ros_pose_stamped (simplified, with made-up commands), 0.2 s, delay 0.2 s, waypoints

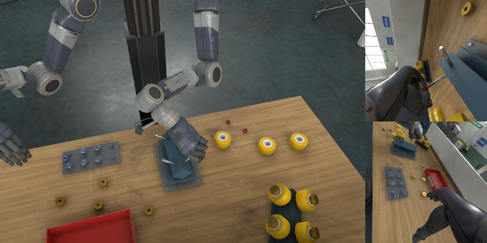R 389 -492 153, 0 1 -100, 71 70 0, 96, tips 15 -12 123, 21 106 124, 4 106 125, -13 107 122, -28 104 102. L 525 69 121, 0 70 -71, -100 0 -1, 4, tips 17 -33 107, 18 -59 108, 6 -45 65, -10 -42 57, -22 -41 52. Base. Camera 1010 -122 870, -63 16 -76, 25 97 0
right_pose: {position: {x: 0.3889, y: -0.4916, z: 0.1530}, orientation: {x: -0.385, y: -0.923, z: -0.002, w: 0.002}}
right_gripper: {position: 0.0960}
right_thumb: {thumb_x: 0.0150, thumb_y: -0.0120, thumb_z: 0.1231}
right_index: {index_x: 0.0211, index_y: 0.1057, index_z: 0.1242}
right_middle: {middle_x: 0.0040, middle_y: 0.1062, middle_z: 0.1253}
right_ring: {ring_x: -0.0125, ring_y: 0.1067, ring_z: 0.1216}
right_little: {little_x: -0.0281, little_y: 0.1044, little_z: 0.1022}
left_pose: {position: {x: 0.5250, y: 0.0692, z: 0.1212}, orientation: {x: -0.657, y: 0.652, z: 0.266, w: 0.269}}
left_gripper: {position: 0.0040}
left_thumb: {thumb_x: 0.0169, thumb_y: -0.0327, thumb_z: 0.1066}
left_index: {index_x: 0.0183, index_y: -0.0588, index_z: 0.1076}
left_middle: {middle_x: 0.0063, middle_y: -0.0445, middle_z: 0.0647}
left_ring: {ring_x: -0.0104, ring_y: -0.0425, ring_z: 0.0572}
left_little: {little_x: -0.0218, little_y: -0.0411, little_z: 0.0522}
base: {forward: 0.0000, left: 0.0000, turn_left: 0.000}

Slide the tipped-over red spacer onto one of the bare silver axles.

right_pose: {position: {x: 0.3890, y: -0.4910, z: 0.1533}, orientation: {x: -0.385, y: -0.923, z: -0.002, w: 0.002}}
left_pose: {position: {x: 0.5249, y: 0.0669, z: 0.1193}, orientation: {x: -0.654, y: 0.655, z: 0.265, w: 0.271}}
left_gripper: {position: 0.0000}
left_thumb: {thumb_x: 0.0166, thumb_y: -0.0349, thumb_z: 0.1053}
left_index: {index_x: 0.0191, index_y: -0.0542, index_z: 0.1052}
left_middle: {middle_x: 0.0063, middle_y: -0.0446, middle_z: 0.0647}
left_ring: {ring_x: -0.0102, ring_y: -0.0423, ring_z: 0.0573}
left_little: {little_x: -0.0214, little_y: -0.0411, little_z: 0.0522}
base: {forward: 0.0001, left: -0.0001, turn_left: 0.001}
